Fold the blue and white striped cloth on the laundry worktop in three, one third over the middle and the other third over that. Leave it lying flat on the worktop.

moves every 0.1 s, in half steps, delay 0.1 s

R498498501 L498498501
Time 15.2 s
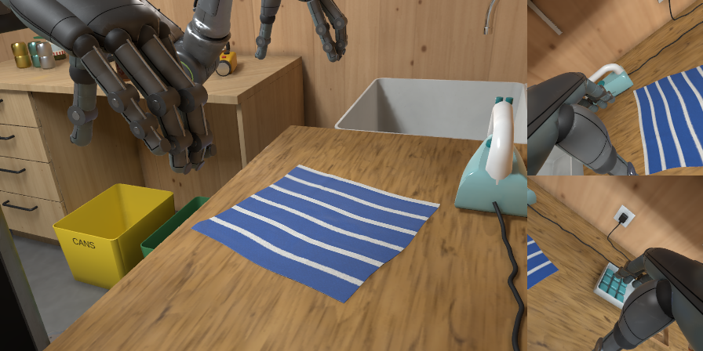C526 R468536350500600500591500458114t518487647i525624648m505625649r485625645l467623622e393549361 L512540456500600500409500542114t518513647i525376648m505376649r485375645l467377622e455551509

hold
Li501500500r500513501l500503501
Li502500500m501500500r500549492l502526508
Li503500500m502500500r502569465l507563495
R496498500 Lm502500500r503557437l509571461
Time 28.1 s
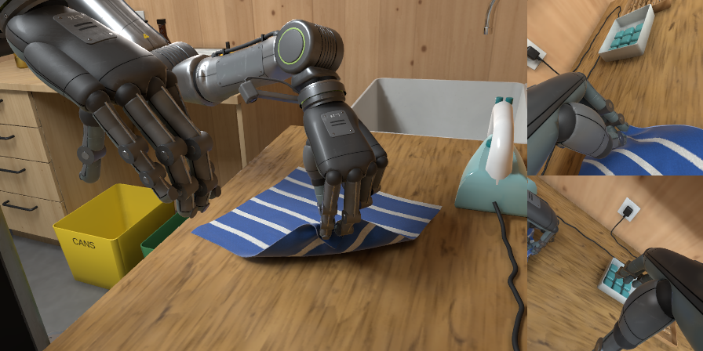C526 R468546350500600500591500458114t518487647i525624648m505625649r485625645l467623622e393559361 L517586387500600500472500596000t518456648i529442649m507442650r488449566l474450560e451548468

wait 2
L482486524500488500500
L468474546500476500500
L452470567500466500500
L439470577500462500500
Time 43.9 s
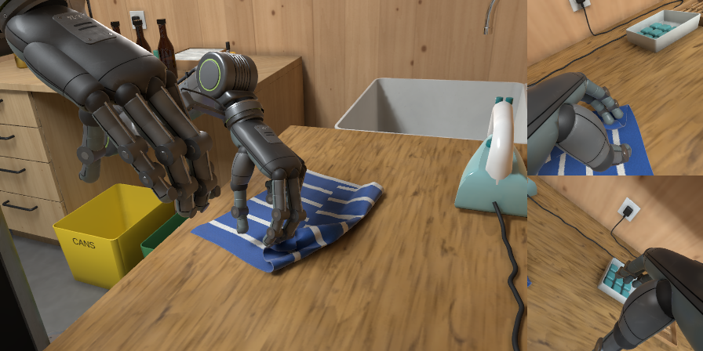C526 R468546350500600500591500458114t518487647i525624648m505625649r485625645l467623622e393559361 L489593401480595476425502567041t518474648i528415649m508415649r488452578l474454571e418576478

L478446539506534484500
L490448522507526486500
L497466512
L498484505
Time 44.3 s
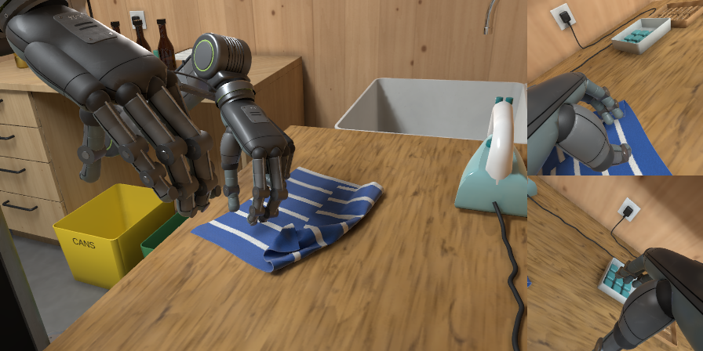C526 R468546350500600500591500458114t518487647i525624648m505625649r485625645l467623622e393559361 L487587406485597481436505577041t518474648i528415649m508415649r488452578l474454571e420577480

hold
hold
hold
L511492499505488506500
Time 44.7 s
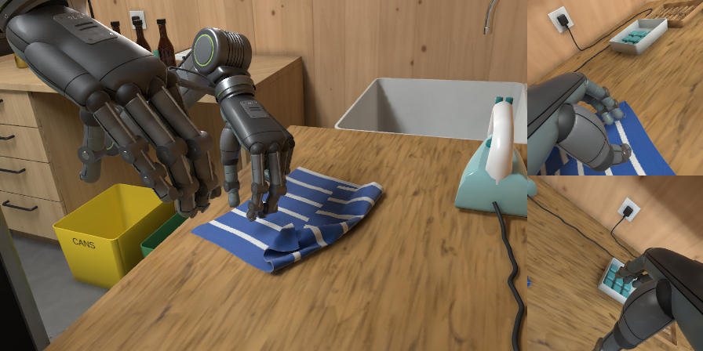C526 R468546350500600500591500458114t518487647i525624648m505625649r485625645l467623622e393559361 L487586406485597482437505578041t518474648i528415649m508415649r488452578l474454571e420576480

L524488495512476512500
L533484491517466518500
L536486488520460519500
L535486486520458519500
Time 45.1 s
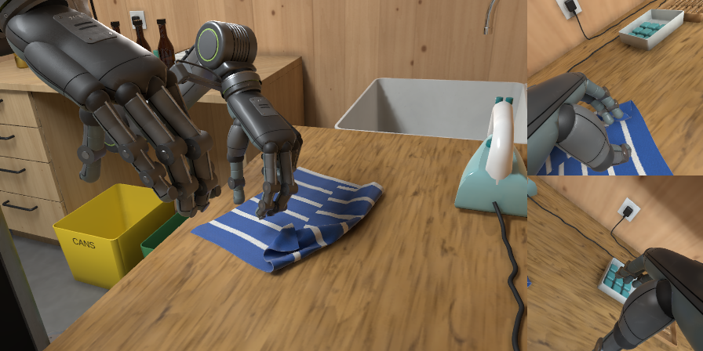C526 R468546350500600500591500458114t518487647i525624648m505625649r485625645l467623622e393559361 L491584405479597486426493567041t518474648i528415649m508415649r488452578l474454571e426572476

L533488487520458519500
L533492487522460519500
L533496487524460518500
L535500481525462517500
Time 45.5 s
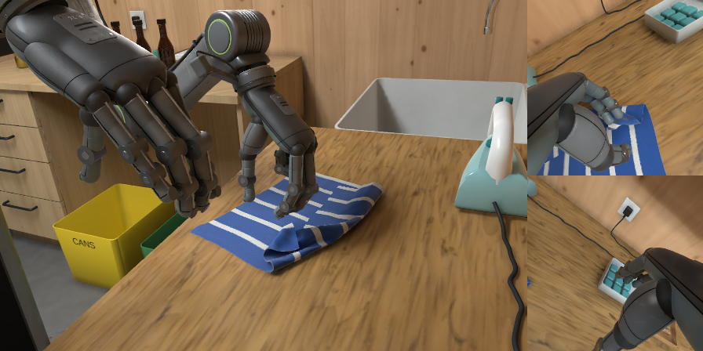C526 R468546350500600500591500458114t518487647i525624648m505625649r485625645l467623622e393559361 L496583403470595492415477547041t518474648i528415649m508415649r488452578l474454571e433565470

L536502479525462517500
L535504475527462516500
L533506476527462516500
L526508479526462514500
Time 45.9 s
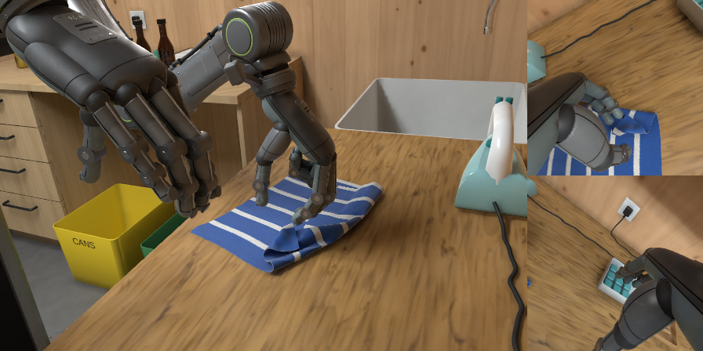C526 R468546350500600500591500458114t518487647i525624648m505625649r485625645l467623622e393559361 L502584399461592499410463523041t518474648i528415649m508415649r488452578l474454571e441554463

L519510484526464512500
L509518491519474509500
L500526496513484505500
L495538498508490503500
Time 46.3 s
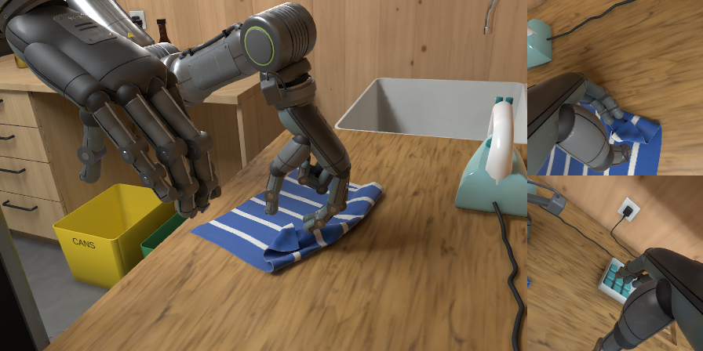C526 R468546350500600500591500458114t518487647i525624648m505625649r485625645l467623622e393559361 L504587397455589503411455504041t518474648i528415649m508415649r488452578l474454571e446545458

L491542500505494502500
L494534501
hold
hold
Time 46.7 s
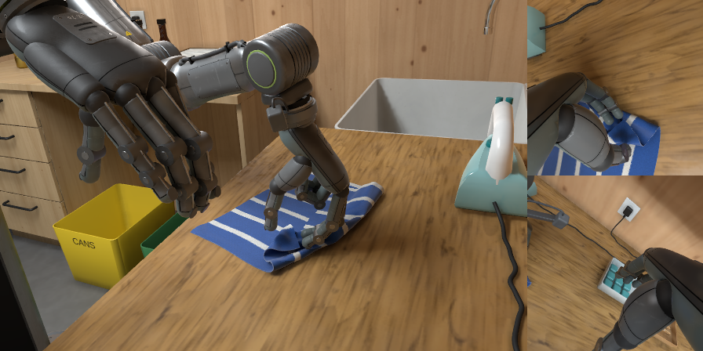C526 R468546350500600500591500458114t518487647i525624648m505625649r485625645l467623622e393559361 L503593396454589504411454500041t518474648i528415649m508415649r488452578l474454571e445545457

hold
L497498504
hold
hold
L496500502506500499500
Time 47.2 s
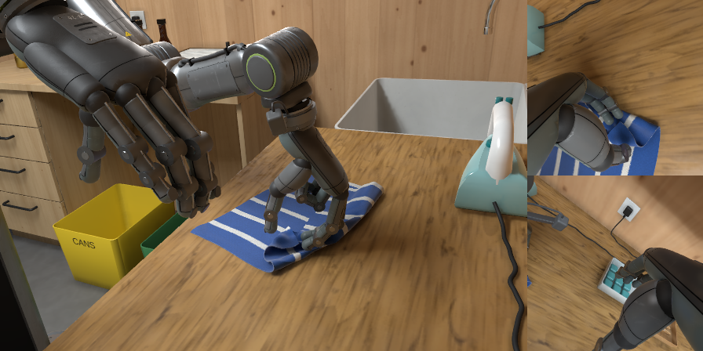C526 R468546350500600500591500458114t518487647i525624648m505625649r485625645l467623622e393559361 L503593396454589504411454500041t518474648i528415649m508415649r488452578l474454571e445545457

L493502499513502499500
L487500500
L478500504508502498500
L470500507
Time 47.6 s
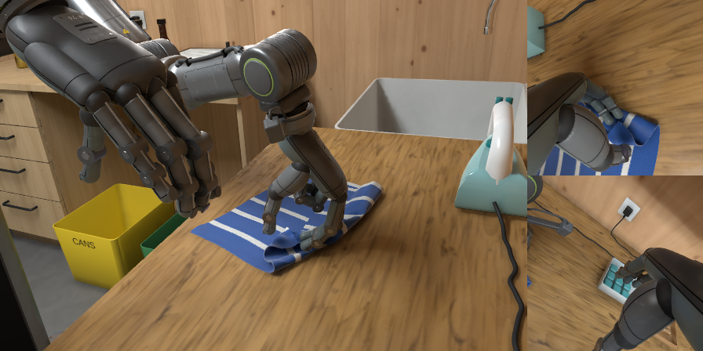C526 R468546350500600500591500458114t518487647i525624648m505625649r485625645l467623622e393559361 L502594396455589509411455499041t518474648i528415649m508415649r488452578l474454571e444544455

L467498511
hold
L485498505
hold
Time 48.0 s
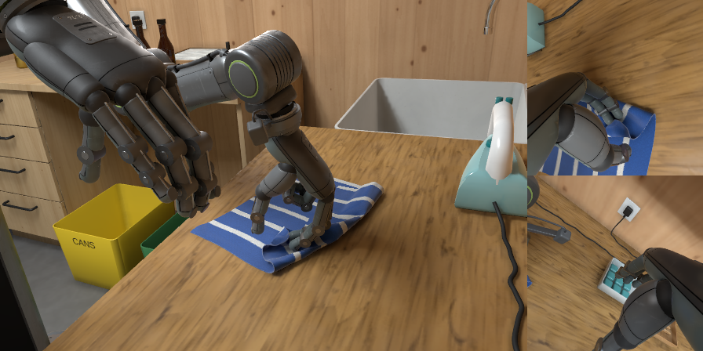C526 R468546350500600500591500458114t518487647i525624648m505625649r485625645l467623622e393559361 L498594397455589510411455498041t518474648i528415649m508415649r488452578l474454571e440547455

L496498502
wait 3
L499498503t500497500i500502500m500501500
L501498502t500493500i500505500m500505500
L504500503
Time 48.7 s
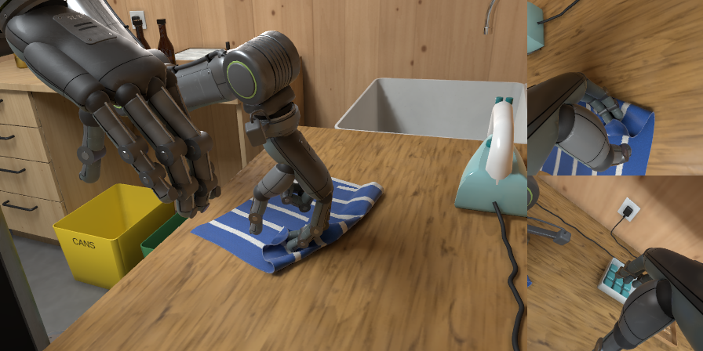C526 R468546350500600500591500458114t518487647i525624648m505625649r485625645l467623622e393559361 L498594397455589510411455498038t518472648i528416649m508416649r488452578l474454571e440547455

L504500503t500494500i500505500m500505500
L504502505t500495500i500505500m500505500
L504502505t500495500i500505500m500505500
L506502504t500495500i500505500m500505500
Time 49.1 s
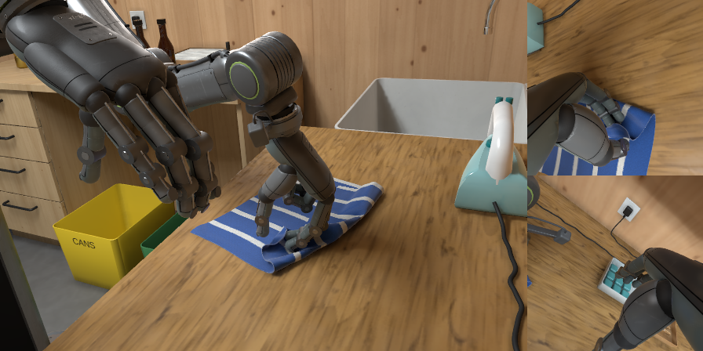C526 R468546350500600500591500458114t518487647i525624648m505625649r485625645l467623622e393559361 L499594397455589510411455498024t518464648i528423649m508423649r488452578l474454571e441547455

L505500502t500495500i500505500m500505500
L505500502t500495500i500505500m500505500
L505500502t500495500i500505500m500505500
L506500504t500495500i500505500m500505500
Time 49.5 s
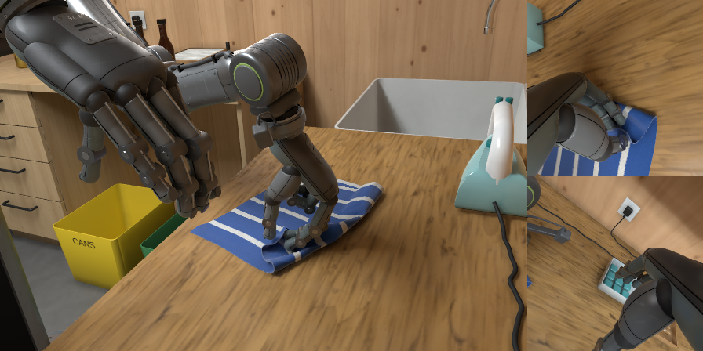C526 R468546350500600500591500458114t518487647i525624648m505625649r485625645l467623622e393559361 L500595397455589510411455498011t518458648i528429649m508429649r488452578l474454571e442546455

L506500504t500494500i500505500m500505500
L504500505t500494500i500506500m500505500
L504500503t499494500i500506500m500505500
Lt499494500i500506500m500505500
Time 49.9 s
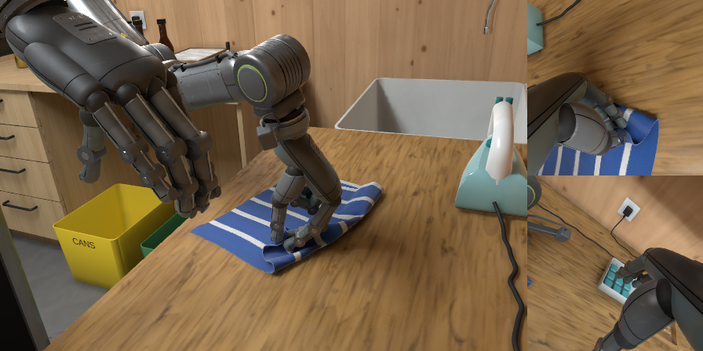C526 R468546350500600500591500458114t518487647i525624648m505625649r485625645l467623622e393559361 L501595397455589510411455498000t518451649i529436650m508435649r488452578l474454571e443545455

Lt500494499i499507499m500506500
Lt500495499m500507499
Lt500490497m499505497
Lt501483495i498507498m499507496r500500497l501499497
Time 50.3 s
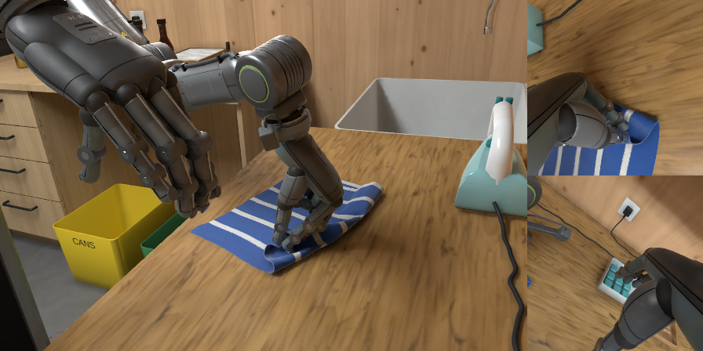C526 R468546350500600500591500458114t518487647i525624648m505625649r485625645l467623622e393559361 L501596397455589510411455498000t518452650i529439650m508438651r488452578l474454571e443545455

Lt501479493i497509497m499509495
Lr500500496l501499497
Lr500500497l501500497
L498498505r500500497
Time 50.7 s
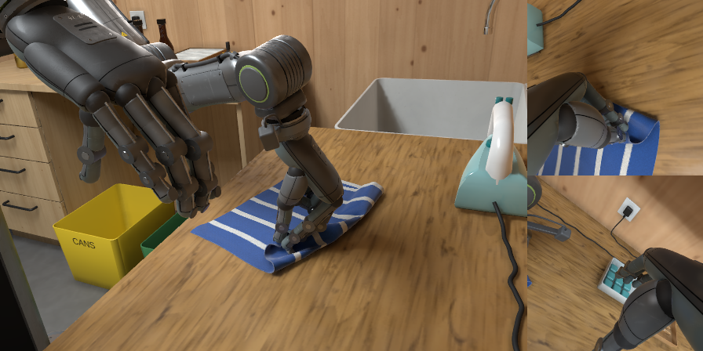C526 R468546350500600500591500458114t518487647i525624648m505625649r485625645l467623622e393559361 L501596397455589510411455498000t518451650i529440650m508437651r488452574l475452567e443545455

Lr500500497l500500497
Lr500499497l500500497
Lr500499497
Lr500499497l500499497
